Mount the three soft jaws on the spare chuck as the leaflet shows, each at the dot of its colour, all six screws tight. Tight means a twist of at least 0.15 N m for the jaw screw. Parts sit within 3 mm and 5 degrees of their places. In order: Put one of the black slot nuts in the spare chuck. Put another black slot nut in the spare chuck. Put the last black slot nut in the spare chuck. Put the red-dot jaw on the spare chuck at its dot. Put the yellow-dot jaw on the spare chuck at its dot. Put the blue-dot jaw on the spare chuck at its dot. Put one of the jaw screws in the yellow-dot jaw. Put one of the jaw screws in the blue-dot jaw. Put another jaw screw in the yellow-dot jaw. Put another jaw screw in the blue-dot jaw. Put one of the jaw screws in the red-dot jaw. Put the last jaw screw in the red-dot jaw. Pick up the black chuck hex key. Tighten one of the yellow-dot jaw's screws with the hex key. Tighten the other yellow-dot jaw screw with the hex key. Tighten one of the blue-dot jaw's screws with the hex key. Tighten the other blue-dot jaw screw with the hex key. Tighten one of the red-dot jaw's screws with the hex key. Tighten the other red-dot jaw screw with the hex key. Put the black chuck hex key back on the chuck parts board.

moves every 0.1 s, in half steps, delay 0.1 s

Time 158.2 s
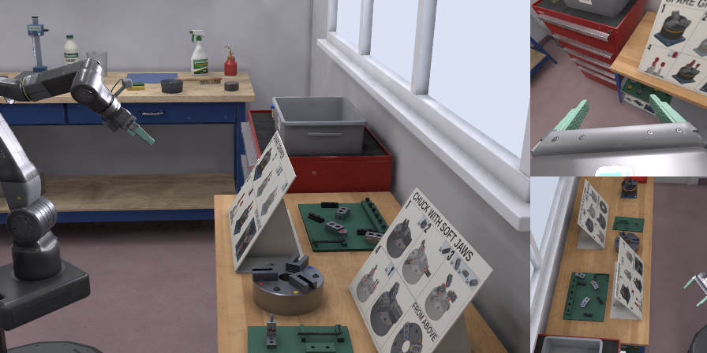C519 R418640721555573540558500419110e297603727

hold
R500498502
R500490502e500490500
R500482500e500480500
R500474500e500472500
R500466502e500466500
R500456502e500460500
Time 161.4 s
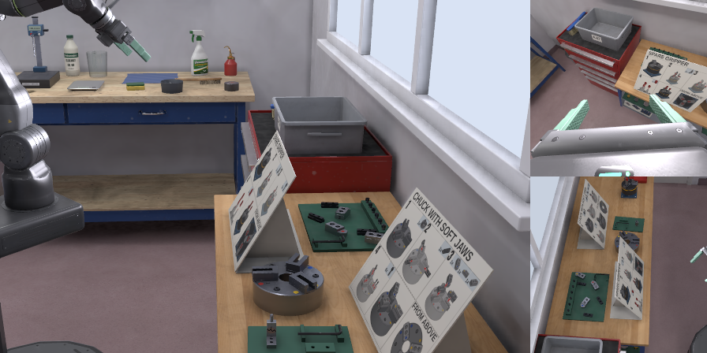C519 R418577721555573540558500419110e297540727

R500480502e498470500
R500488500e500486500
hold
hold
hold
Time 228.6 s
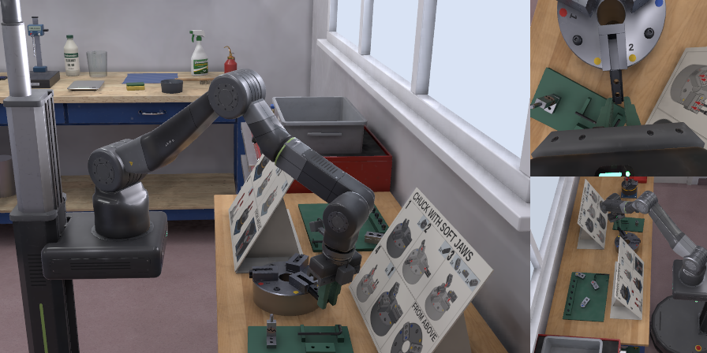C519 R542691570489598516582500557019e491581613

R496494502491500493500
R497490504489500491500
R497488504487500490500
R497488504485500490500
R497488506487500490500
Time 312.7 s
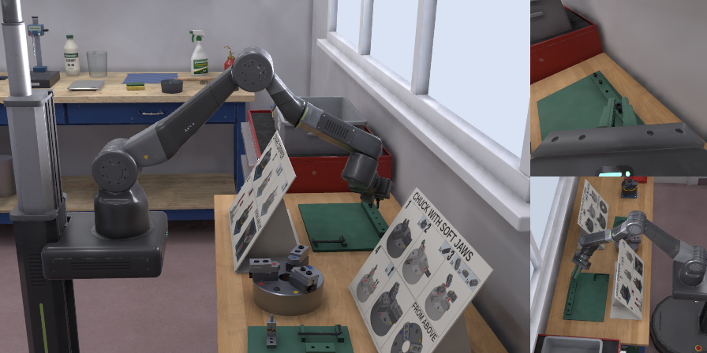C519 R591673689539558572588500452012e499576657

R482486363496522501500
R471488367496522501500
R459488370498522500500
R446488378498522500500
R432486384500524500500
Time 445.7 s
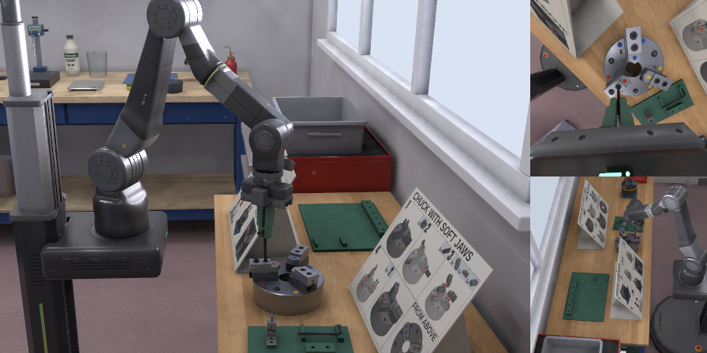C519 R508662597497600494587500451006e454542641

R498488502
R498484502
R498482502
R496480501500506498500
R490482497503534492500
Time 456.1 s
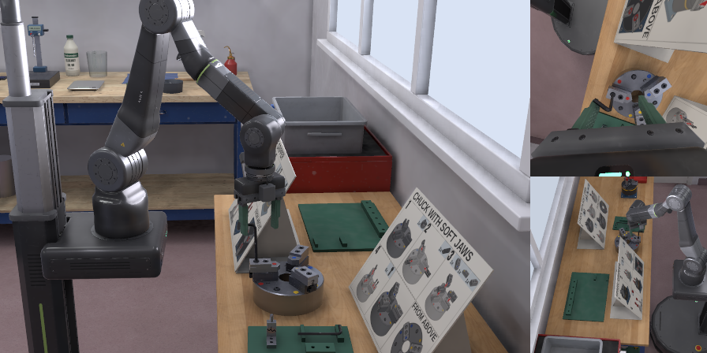C519 R505661607500600499584500554071e449539644

R535500538502464500500
R543500517502464500500
R539500493500464500500
R527500474500464500500
R507500461500464500500
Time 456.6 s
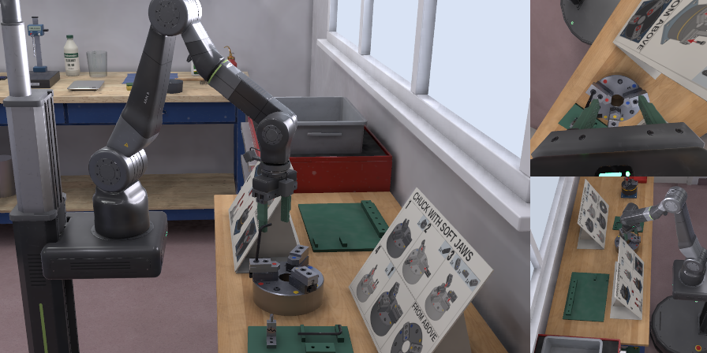C519 R515662609500600500561500579071e455541644

R484500454500464500500
R461500461500464498500
R443498477500464498500
R435498498498464500500
R436500518498464500500
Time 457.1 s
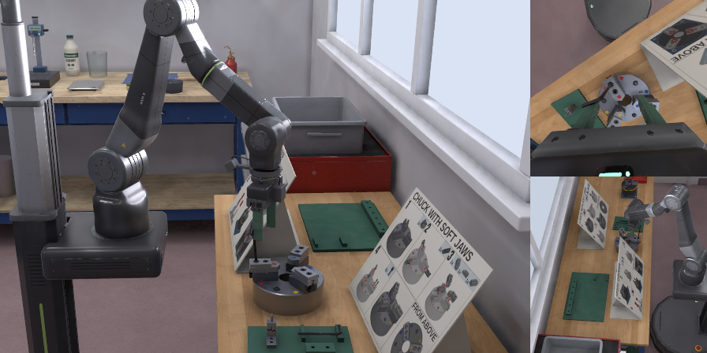C519 R504662601501600500530500595070e450540642

R446500537500464500500
R465500553500464500500
R487500556500464502500
R510500549500464502500
R528500531500464500500
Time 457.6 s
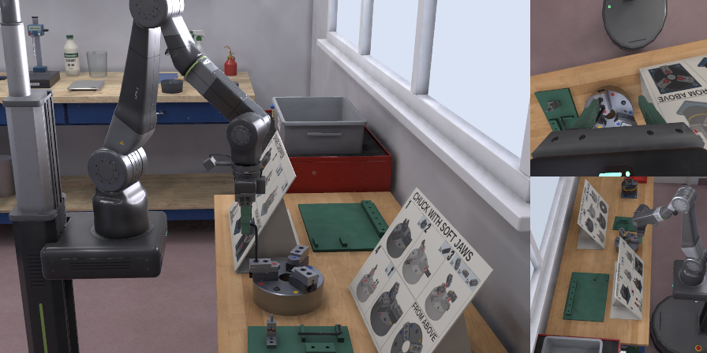C519 R497662612500600500500500600071e444537647

R539500509500464500500
R538500485500464500500
R528500464500464500500
R507500449500464500500
R486500441500464498500
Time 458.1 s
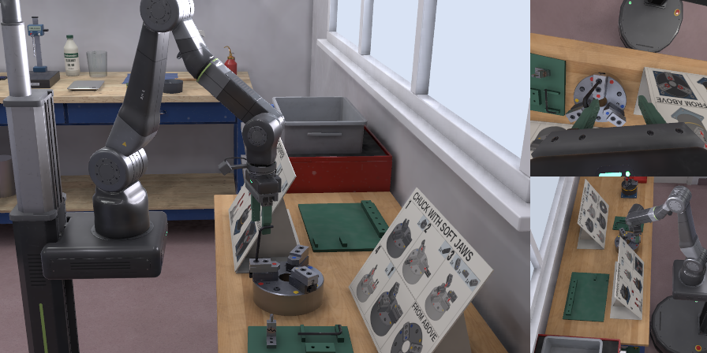C519 R506662609500600500466500594070e449539646

R469500450500472498500
R457498467
R456498486
R460500499
R469500506
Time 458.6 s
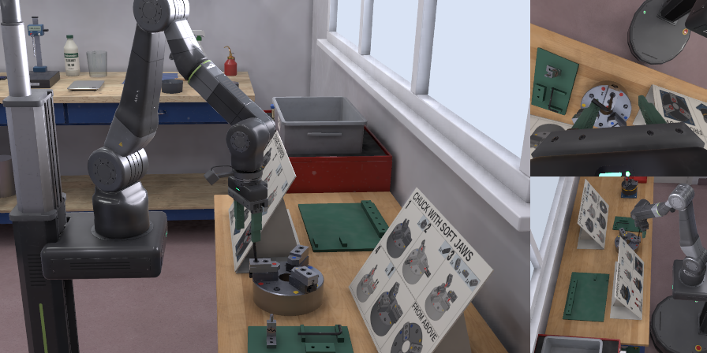C519 R496663600501600500452500588071e446538642

R479500509
R487500508
R493498507
R502498500
R513498488
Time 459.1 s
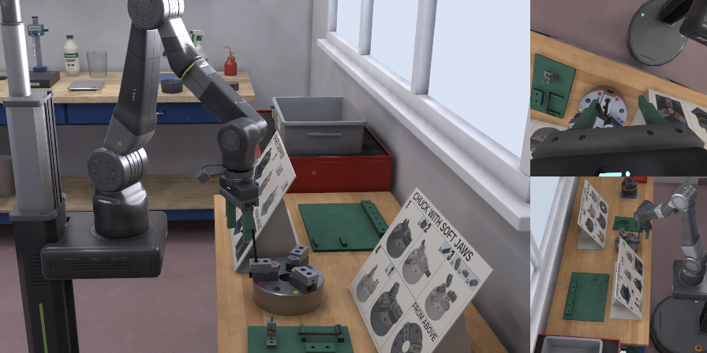C519 R493663601501600500452500588071e443537643

R528498480
R542498482
R539498489
hold
R502498500
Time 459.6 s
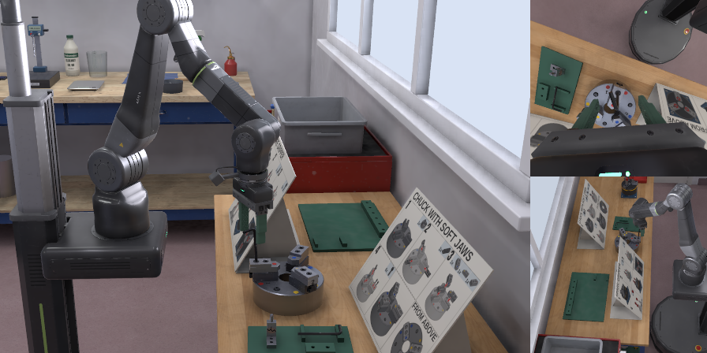C519 R501662597500600500452500588071e449540640

hold
hold
R500500502500500500460
R500500502500500500460
R500500500500500500460
R498500500500506500500
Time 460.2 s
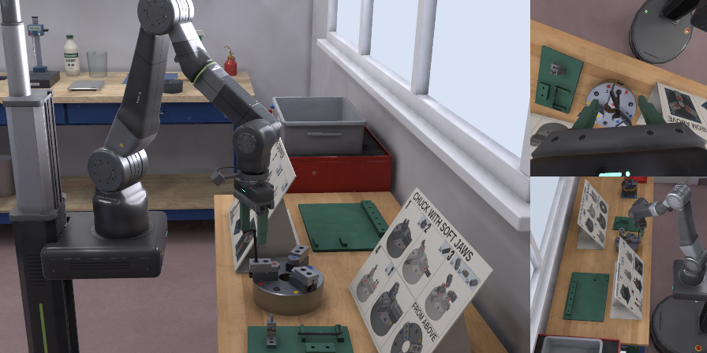C519 R501662597500600500452500588071e450540640

R499500504500538500500
R497498506500574500460
R497498506500590500469
R497498506500590500500
R499500506500578500500
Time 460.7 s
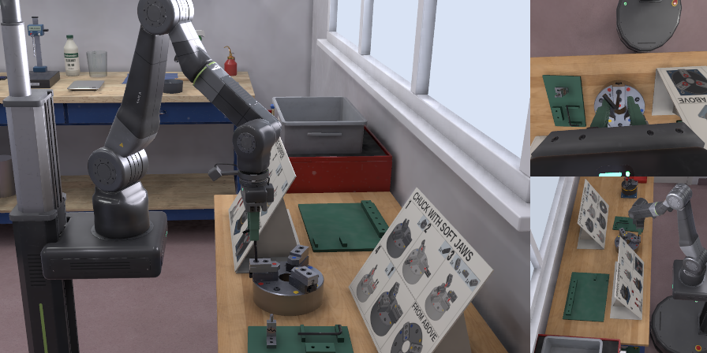C519 R501663598500600500504500600027e449540640

R499500506500562500500
R499500504500544500500
R498500502500530500500
R498500500500518500500
R498500500
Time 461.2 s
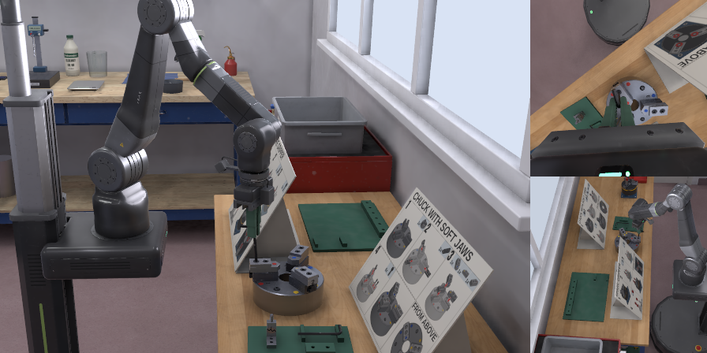C519 R501662599500600500545500589007e449540641

hold
hold
R500500498498470502500
R501500496501442504500
R502500498501456508500
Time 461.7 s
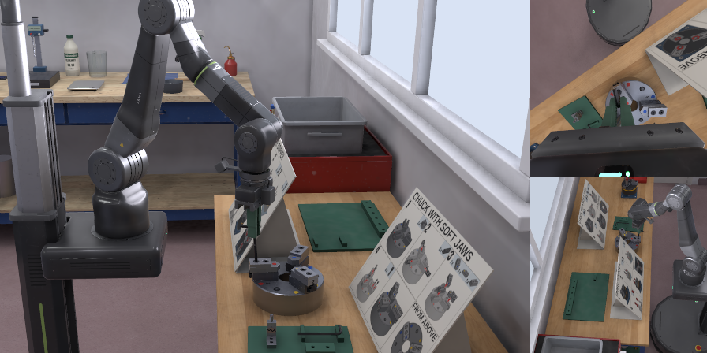C519 R502662598498600501528500596006e450540640

R504498499501484510500
hold
hold
hold
R498498500500500500525
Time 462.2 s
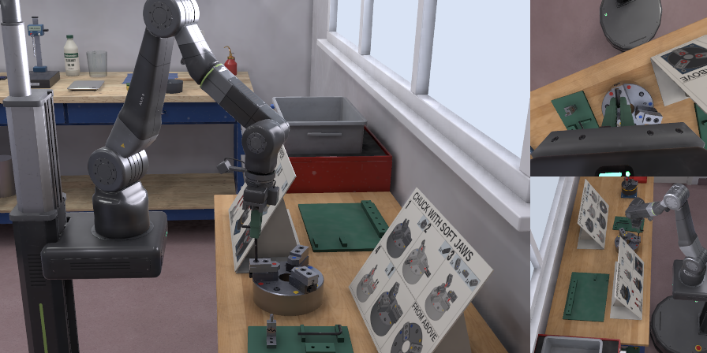C519 R502662598494600501521500598006e453541639

hold
hold
hold
hold
R498500502
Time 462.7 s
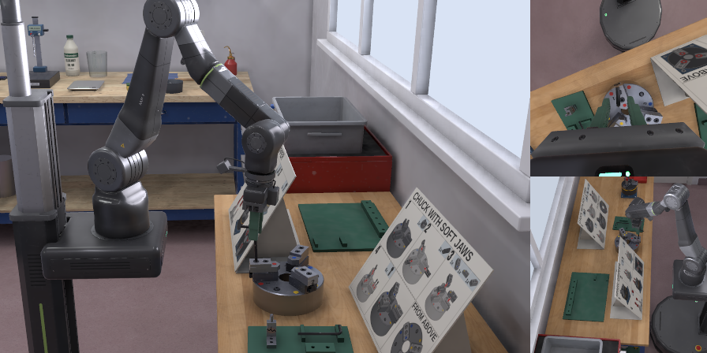C519 R502662598493600502521500598031e453541639

hold
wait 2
R498484502
R498470502
R498458502
R498456500502496498500
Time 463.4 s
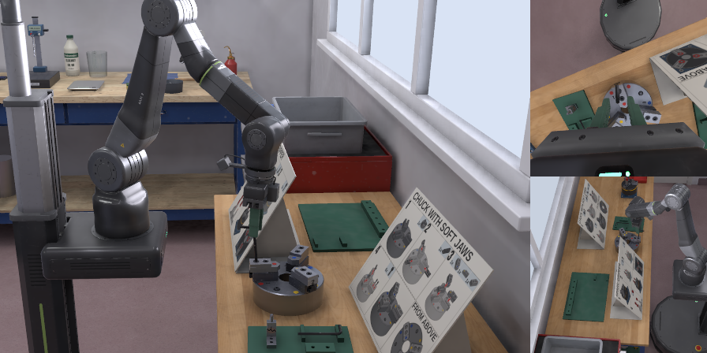C519 R502658598493600501521500598031e449540641

R497464494515478494500
R496480486531458488500
R496496484540444483500
R496504486541438476500
R498506488542436468500
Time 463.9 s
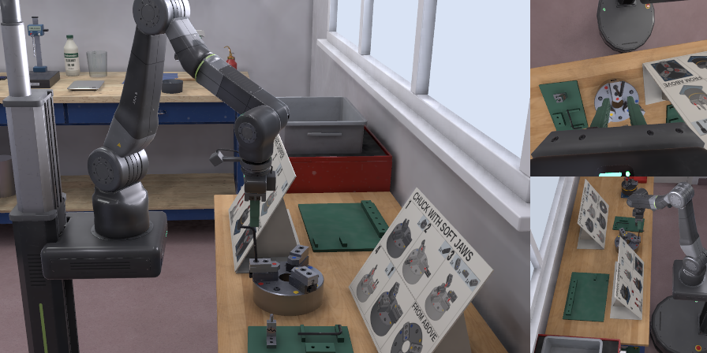C519 R502652596499598520493480598031e448540636

R496506488543434460500
R496506488542434452500
R496506488543434444500
R498508488542438436500
R496512488542444432500
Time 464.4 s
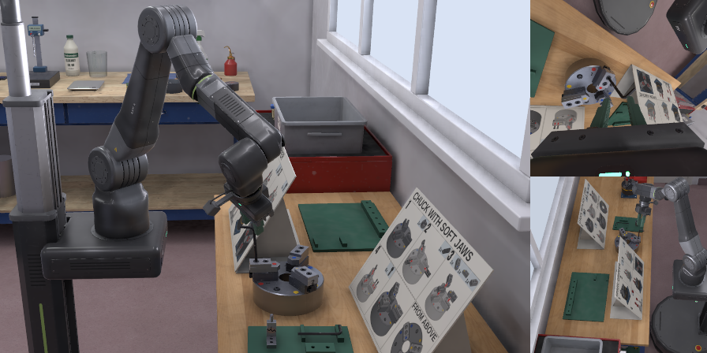C519 R501654592511580559429464561031e454548617

R496520488536452433500
R496530488528464440500
R498544496517480463500
R499550504
R499534506
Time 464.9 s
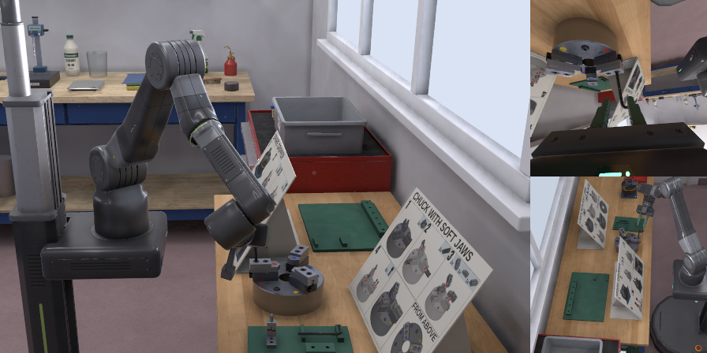C519 R501662589519550585402500522031e460564597

hold
hold
hold
hold
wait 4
R502504518
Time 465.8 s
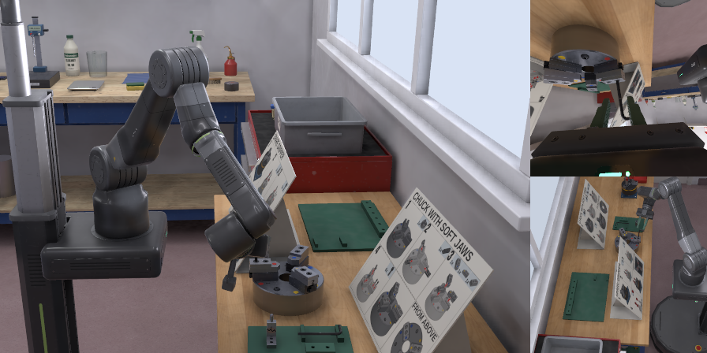C519 R501666589519550585402500521031e461566595

R506508533
R507510541
R505510540
R504508530
R503504522
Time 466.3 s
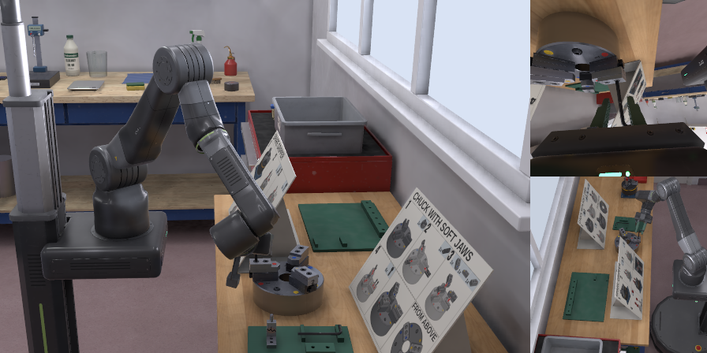C519 R503669598519550585402500522031e464565599

R502502512
R499500506
hold
hold
R498498502500500500470
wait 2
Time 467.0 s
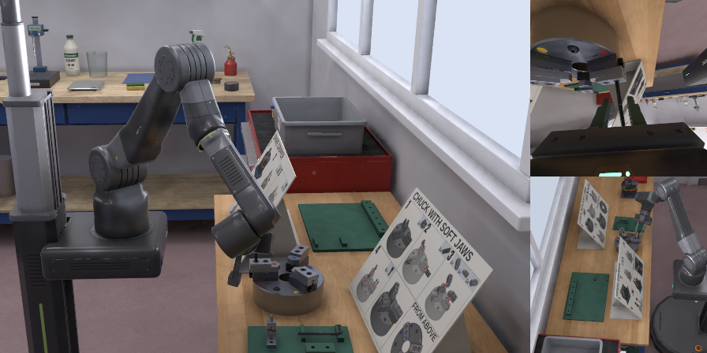C519 R503669599519550585402500521031e464565599

hold
hold
hold
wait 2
R498492500
R498486500
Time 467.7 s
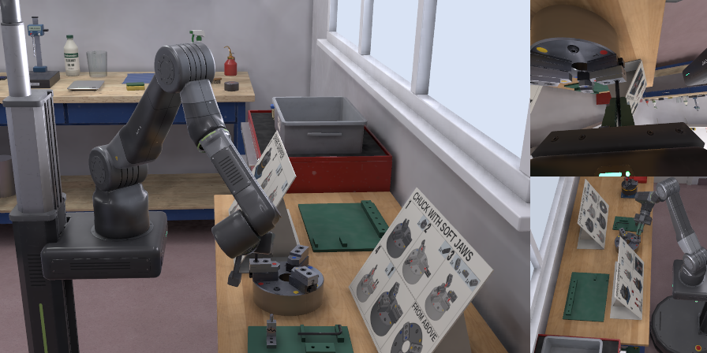C519 R503669599519550585402500521006e464564600

R498476502
R502470504498500500500
R523472519495502507500
R549480534492504517500
R575494551484508532500
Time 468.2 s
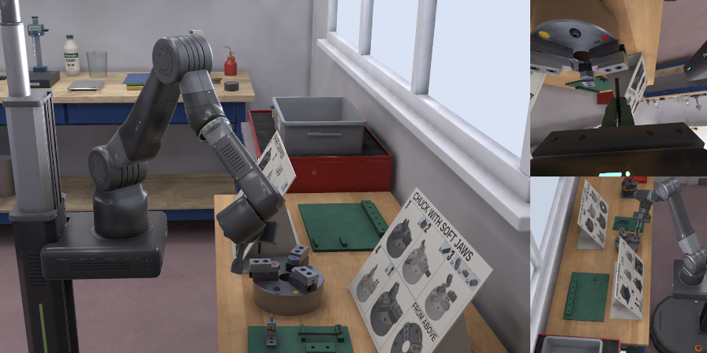C519 R507663602517553583403497523006e463561603

R593508561476514546500
R598514568467520553500
R594516570461526556500
R582518574459528556500
R571518580459530554500
